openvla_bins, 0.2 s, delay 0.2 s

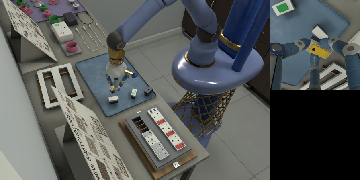R -84 -19 1107, -5 66 75, -86 35 -38, 22, tips 0 -19 146, 16 9 147, -17 10 146. Base. Camera 927, 5 -67 -74

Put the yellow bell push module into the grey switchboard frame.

145 147 113 128 130 129 13 128 128 128 128 128 128 128 128 128 128 128 128
